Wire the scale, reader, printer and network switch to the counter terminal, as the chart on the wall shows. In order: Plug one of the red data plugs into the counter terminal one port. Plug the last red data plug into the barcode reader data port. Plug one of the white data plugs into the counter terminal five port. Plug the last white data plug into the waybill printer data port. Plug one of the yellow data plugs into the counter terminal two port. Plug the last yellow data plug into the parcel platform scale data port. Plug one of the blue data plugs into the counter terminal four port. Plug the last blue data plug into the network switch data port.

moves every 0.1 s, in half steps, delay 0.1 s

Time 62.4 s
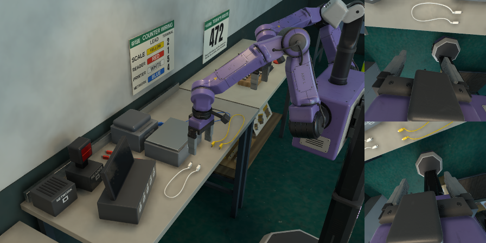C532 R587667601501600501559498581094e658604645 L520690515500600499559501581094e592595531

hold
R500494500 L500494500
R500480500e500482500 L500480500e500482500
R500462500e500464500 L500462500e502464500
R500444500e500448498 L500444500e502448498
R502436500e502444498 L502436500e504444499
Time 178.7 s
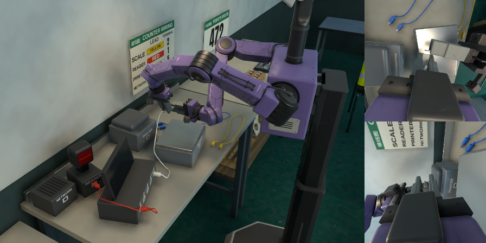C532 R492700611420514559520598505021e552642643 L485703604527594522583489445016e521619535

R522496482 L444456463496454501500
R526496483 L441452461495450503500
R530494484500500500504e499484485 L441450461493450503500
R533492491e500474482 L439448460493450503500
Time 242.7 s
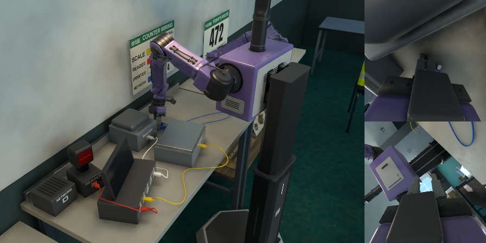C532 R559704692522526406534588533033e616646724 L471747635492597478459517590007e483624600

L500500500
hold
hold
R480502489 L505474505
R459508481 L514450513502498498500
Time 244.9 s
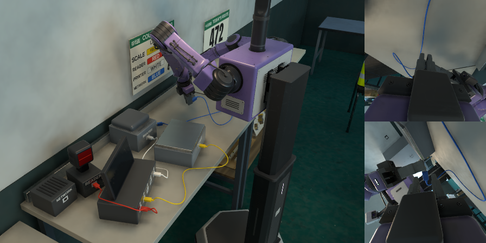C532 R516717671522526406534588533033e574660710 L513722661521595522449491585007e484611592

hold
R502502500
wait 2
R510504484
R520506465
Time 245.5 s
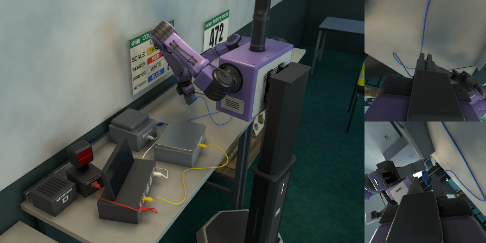C532 R516717671522526406534588533033e574660710 L513723661521595522449491585007e484611592

R527508453
R529508453
R522506466
hold
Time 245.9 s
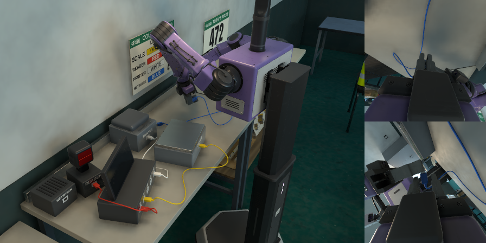C532 R520719664522526406534588533033e577658712 L513723661521595522449491586007e484611592

hold
R500500498
hold
R500500500500500500468
hold
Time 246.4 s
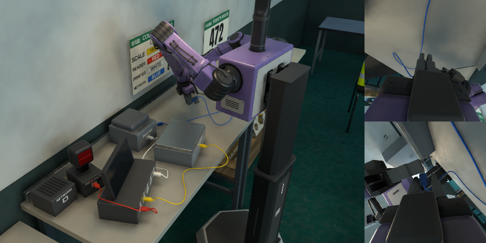C532 R521719663522526406534588533033e578658713 L513723661521595522449491585007e484611592

R500500500
hold
hold
hold
L500498498500500500515
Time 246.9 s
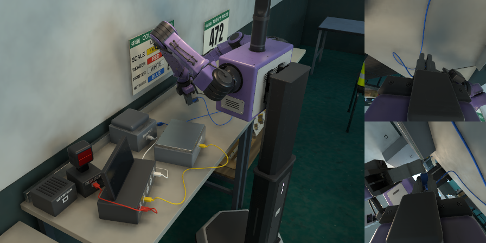C532 R521719663522526406533589532016e578658713 L513723661521595522449491585007e484611592

L500498500500500500513
hold
hold
L497486495
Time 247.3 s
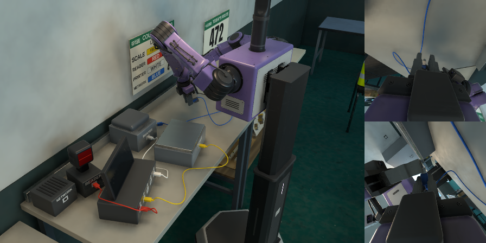C532 R521719663522526406534588533016e578658713 L513723661521595522449491585020e484611592

L492460490
R505504507e508508502 L470448479497502505504
R514510521 L438458466489504514500
R524520540 L405488457483508523500
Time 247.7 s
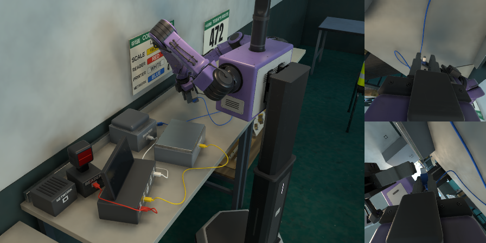C532 R521719664522526406534588533016e578658713 L510717659520596522449491586024e484608588

R534528559 L383522454475510529500e509492504
R540534572 L372544456472510533500e513502525
R542536579 L366554459472512535500e516512540
R546538582 L366558459472512535500
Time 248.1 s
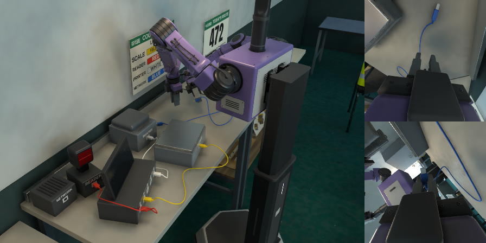C532 R527724674522526406534588532016e582661714 L489721651503600507456495590024e485607588

R546538580 L368562457474512535500
R544534573502500500500 L390566462477510530500
R536530559 L422570473485506521500
R526520540 L456560484
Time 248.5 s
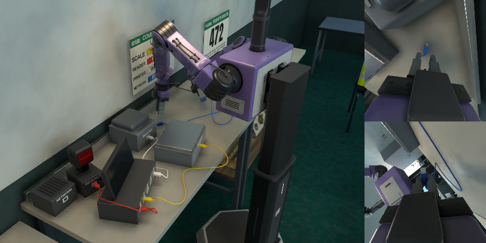C532 R533729685522526406534588533016e584664714 L472730646489599495461500592024e485610593

R514512521 L479538493
L493518496
hold
hold
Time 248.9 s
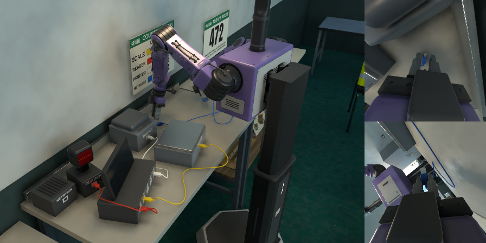C532 R536731689522527406534588533016e584666714 L468736645485599493462501592024e485616597

hold
L498522500
L494544501e500532520
L492564498
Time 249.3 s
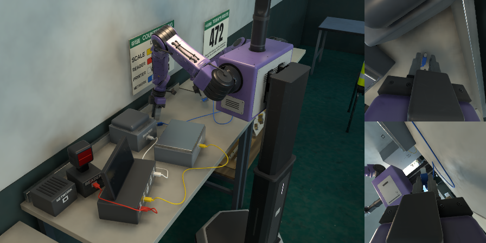C532 R536731689522527406533588533016e584666714 L468738645485599493462500592024e485616597

L490566500
L494548501
L496526499
hold
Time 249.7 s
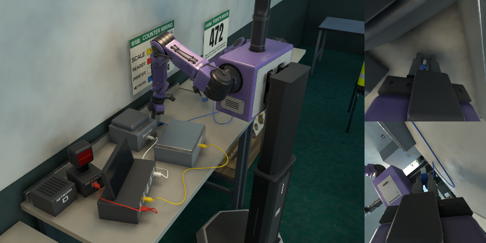C532 R536731689522527406534588533016e584666714 L467747645485599493462501592024e484624601

hold
hold
L500500500500500500476
hold
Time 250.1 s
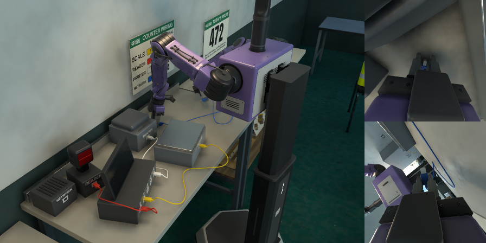C532 R536731689522527406533588533016e584666714 L467748644485599493462500592024e484624601

hold
hold
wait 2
R498482502508504500500 L503472503
R493462503518508502500 L509444508
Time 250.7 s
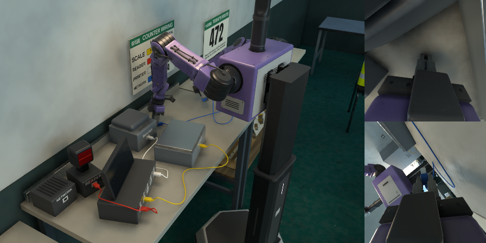C532 R536731689522527406533588533016e584666714 L467748644485599493462500592007e484624601

R489440506530514502500 L517410516506506501500
R486426507538518504500 L524392520514512501500e517414461
R486418509542520505500e575402533 L528386522524520501500
R484416509543520507500 L529392525530526502500
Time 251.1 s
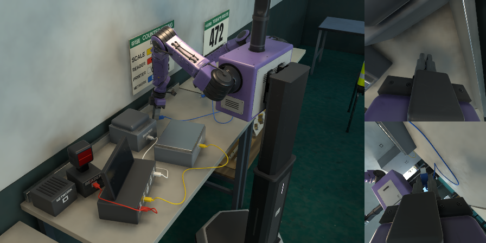C532 R534724690516539409535583542016e591654719 L469736647484599497464497593007e485616597

R483414511543520507500 L529398525534528501500
R481410512544520505500 L527402526536530502500
R482408517542520505500 L527402526536530502500
R482408517542520505500 L529402527536530502500e507448422
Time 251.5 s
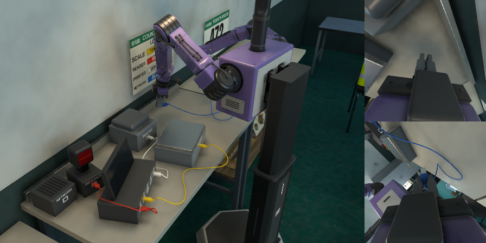C532 R532710692504561421538572558016e603639722 L473719650484597517478480595007e488602587

R482410519542520505500 L531402525536530502500e507456420
R484412519542520505500 L531404525536530502500e502466416
R484412519542520505500 L531404525534530501500e496478415
R484412519542520505500 L531404527536528502500
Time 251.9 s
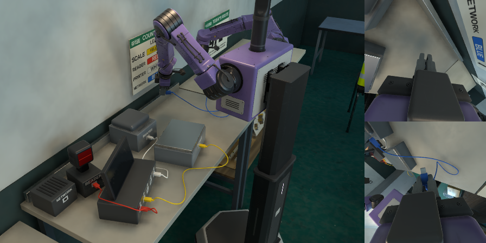C532 R529696695494578438544558569016e611627721 L478703655487591538494461592007e489594574

R483412521544520503500e527440477 L531402527537528500500
R483412523544520503500 L533402528537530500500
R481410522544520505500 L533400528536530502500
R479408522544520505500 L533400528536530502500
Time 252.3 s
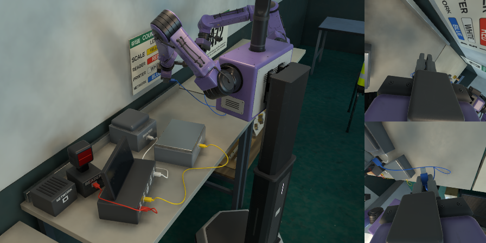C532 R526681698486590459551542575016e616617717 L483688659495582558509443582007e487593560

R481406522544520505500 L535398528536530502500
R483404523544520503500 L539398529536530502500
R480404524544520503500e498436454 L543398530536530502500e467552446
R478404526544520505500 L545398530536530502500e468552458
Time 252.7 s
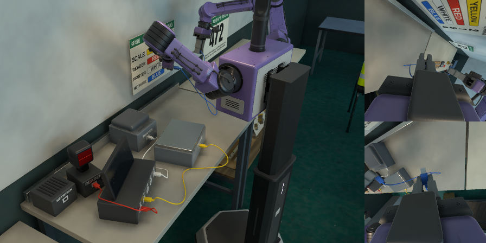C532 R523666701480597484558524577016e618606711 L489671663505569573522428566007e481599547

R476406527544520505500 L547398531537530500500
R476408527542520505500 L547398531537528500500
R478418524538518504500 L541410527533524501500
R482430519532514503500 L535426520528520502500
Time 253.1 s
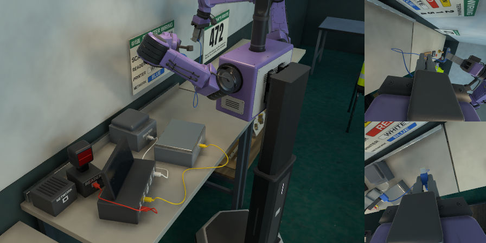C532 R519651705478597510567508574016e616596703 L497655668517553583532417546007e476608541

R489454512 L524452513518514500500
hold
R499492504504502501500
hold
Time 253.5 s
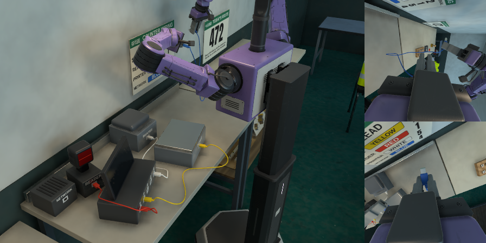C532 R517642707478594525571498570016e614590697 L501645670525543587536413533007e473613541

hold
hold
hold
hold
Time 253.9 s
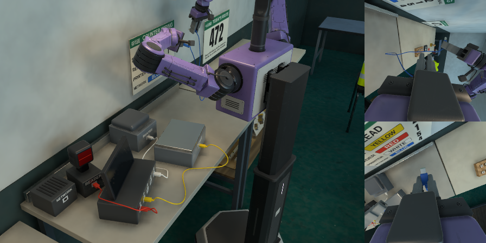C532 R517642708478594526571498570016e614590697 L501645671525542587536412532007e473614541

hold
hold
hold
hold
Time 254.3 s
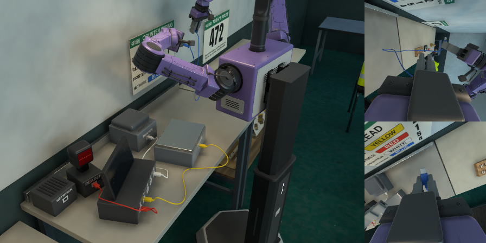C532 R517642708477594526571498570016e614590697 L501645671525542587536412532007e473614541

hold
hold
hold
hold
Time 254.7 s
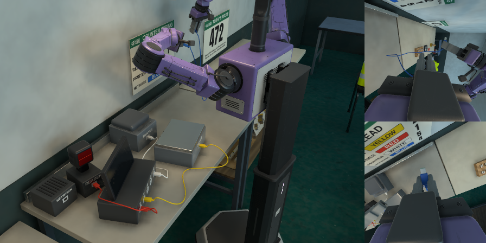C532 R517642708477594526571498570016e614590697 L501645671525542587536412532007e473614541

hold
hold
hold
hold
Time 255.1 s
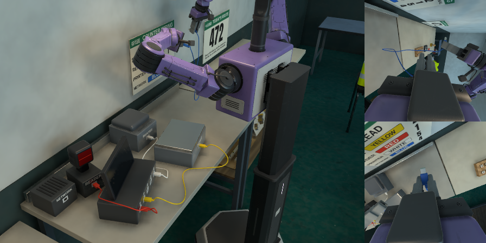C532 R517642708477594526571498570016e614590697 L501645671525542587536412532007e473614541

hold
hold
hold
hold
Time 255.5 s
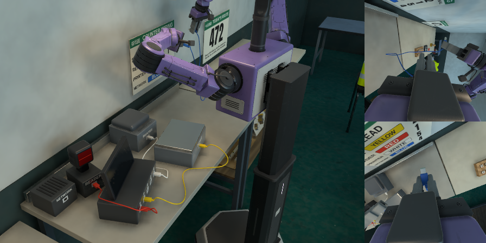C532 R517642708477594526571498570016e614590697 L501645671525542587536412532007e473614541

B499500499
B495500494
B488500484
B480500474
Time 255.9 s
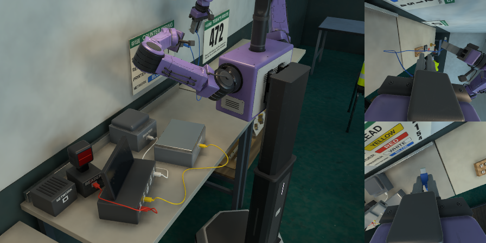C532 R518642708478594526572498570016e615590696 L502646671526542587536412532007e473614541

R509492498 L509490498 B473501464
R511492496 L511490496 B466501455
B459502447
L504498499 B453502440
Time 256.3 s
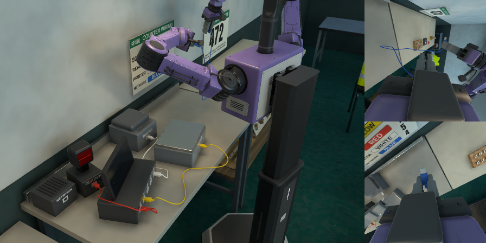C532 R538642708480594528578498562016e633590686 L518645672534542584539412528007e477614546

R503496497 B448503432
R503496497 B444504427
L503498497 B441504422
R505498497 B438505421
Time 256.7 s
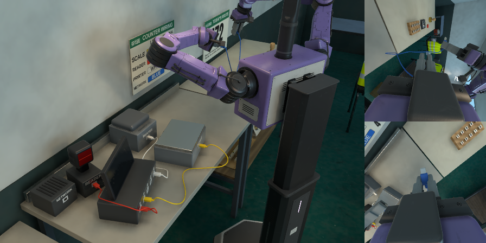C532 R576642700486594531589498546016e666590660 L551645670550543576544412520007e485613554

B437505418
B436505418
B437505419
B438505420
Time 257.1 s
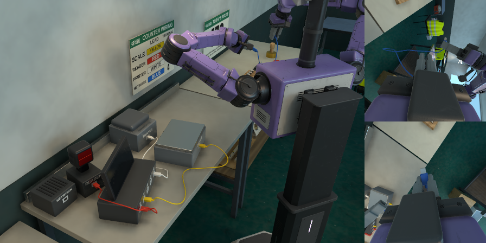C532 R622642681494594533597498523016e699590621 L589645657566543562548413509007e497613560

B440505423
B443504428
B448504434
B453503440
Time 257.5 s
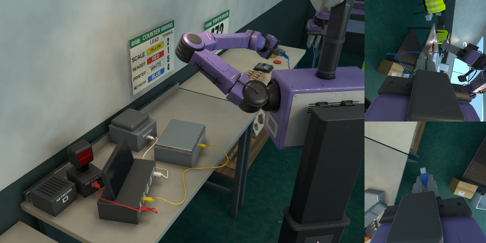C532 R659642652501594534600498500016e720590577 L622645637579543545549413498007e510613564

R495500505 B459503448
Re503504505 B465502456
B472502465
R497502505 L497502505 B480501475
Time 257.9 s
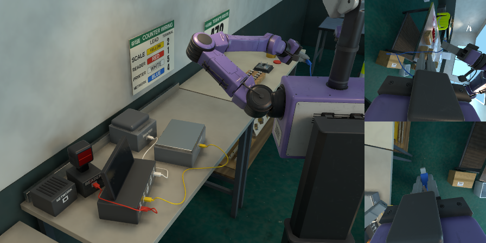C532 R680641627507594534599498484016e729590543 L641644618585542532547413490007e519613565

B488501484
R494508507 L495506505
B499501500
R497506505 B500501507
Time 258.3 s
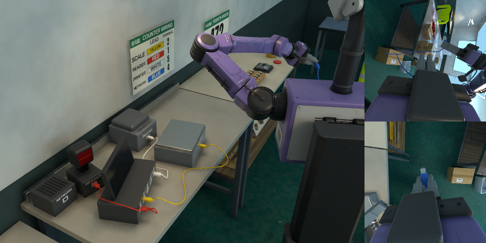C532 R686641619509594533598498479016e730590533 L646645611586542527547413488007e522613564

B499501514
B499501522
R497492495 L499494496 B499501530
L496494499 B499501537
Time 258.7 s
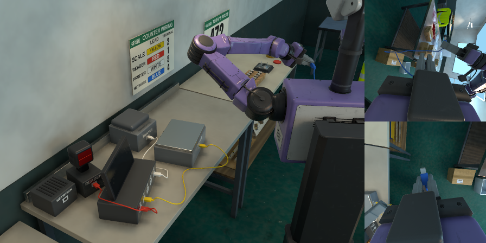C532 R679642622507594533599498484016e728590539 L640645612585543532547413490007e518614557

B498501543
B497501549
B497501555
B497501561
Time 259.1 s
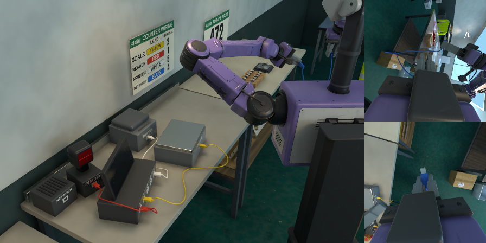C532 R664642626503594534600498495016e723590548 L627645613581542541548412496007e512614545

R498498498 B497501566
L498500500 B497501570
B496501574
L498500500 B496501578
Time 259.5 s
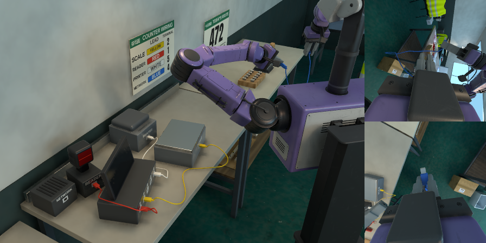C532 R639642629497594534599498514016e711590563 L605645609572542555548412505007e505614521

B496501582
B496501585
R498500498 B495501586
L500500498500498500500 B495501589
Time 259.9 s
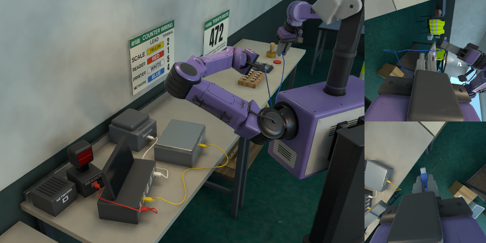C532 R608642627489594532593498536016e693590579 L579645599557542570546412516007e502614491

L500500498 B495501590
B495501591
B495501590
B495501589
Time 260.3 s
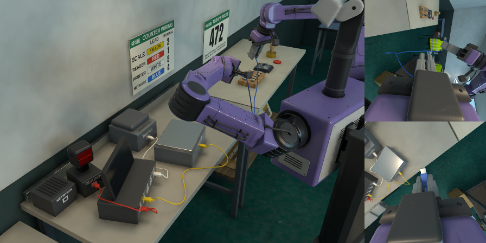C532 R575642616482594529581498559016e670590591 L555645582537542583540412527007e508613457

B495501588
B495501586
B495501584
B495501580
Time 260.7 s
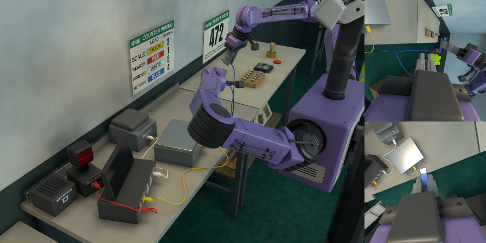C532 R547642598475594523564498577016e645590597 L535645559515542589532412536007e521613427

B495502577
B495502573
B496502569
R502500502 B496502564
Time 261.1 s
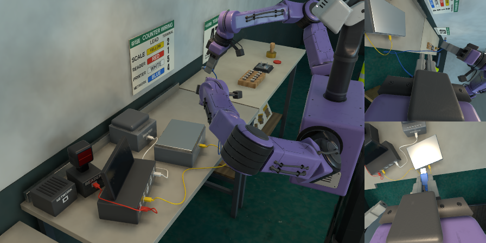C532 R527642576471594517545498589016e622590597 L524645536495542590523412542007e539613404

B497502558
L500500502 B497502552
B497502545
R502498502 B497502538
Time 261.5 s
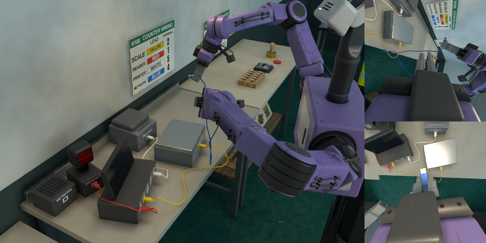C532 R515642556468594512529498596016e605590593 L519645516480542588516412546007e557613389

B498502533
L502498502 B499502526
R502500502 L502500502500502500500 B499502518
B499502511
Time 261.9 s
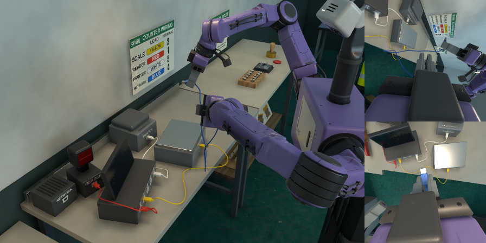C532 R510641544467594508520498598016e596590590 L518645504471542586511412547007e568613381

R501506504 L501506504
hold
hold
hold
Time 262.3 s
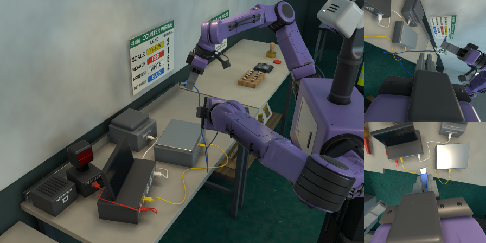C532 R509642542467594508518498598016e594590589 L518645502470542585511412547007e570614380

hold
hold
R497522495 L503522497 B500500500
R491550492 L506552493
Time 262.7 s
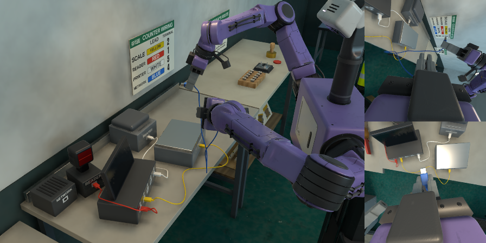C532 R509642542467594508518498598016e594590590 L518645503470542585511412547007e570614380

R485586484 L508588491
R480610481e458520495 L507614487
R476626478e449524491 L507628487
R476630476e443528488 L511634488e480464543
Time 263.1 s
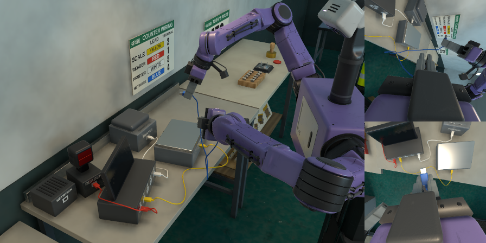C532 R507653540467594508518498598016e590592588 L519656501470542585511412547007e569615380

R476628476e443528481 L513634486e473460558
R478626477e440530477 L514634485
R478628479e438534472 L510634484
R478630477e437538468 L510634484
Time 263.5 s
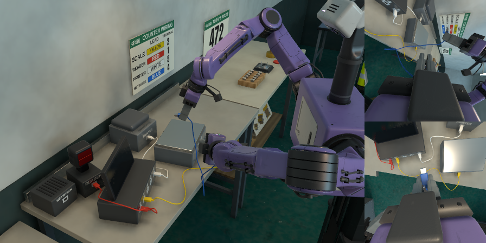C532 R503674536467594508518498598016e581596586 L520678500470542586511412547007e565611387

R478630477e438542466 L507634485
R480630477e437546462 L509634486
R478628479e437550460 L511632486
R473626482e436558457 L513632486
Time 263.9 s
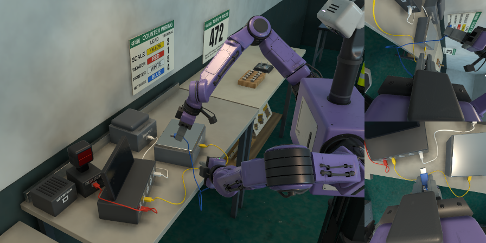C532 R499695533467594508518498598016e571603580 L522700497470542586511412547007e556618394

R463622484e438568458 L511630486
R451616489e441576461 L512628484
R443596498e451576471 L509614486
R443570506 L506592489
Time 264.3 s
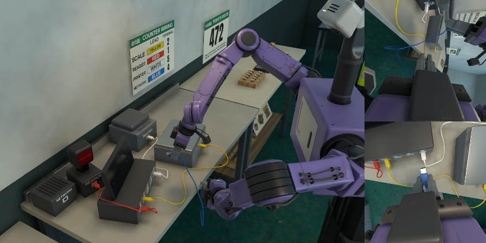C532 R494715530468594508518498598016e560613573 L523721495470542586511412547007e549632398

R458540507 L505558495
R476518507 L504530499
hold
hold
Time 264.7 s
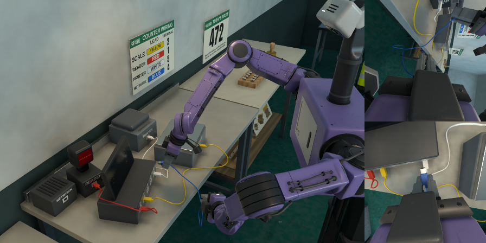C532 R486724531467594508518498598016e556621571 L524733494470542586511412547007e546641400

hold
hold
hold
hold
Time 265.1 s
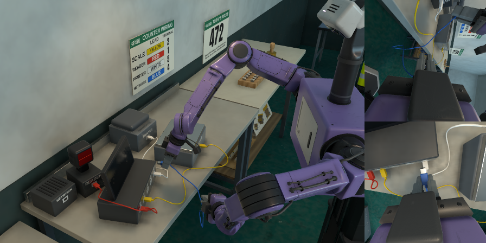C532 R486724531467594508518498598016e555622571 L524734494470542585511412547007e546641400

hold
hold
hold
L500500500500502500500
R499504496
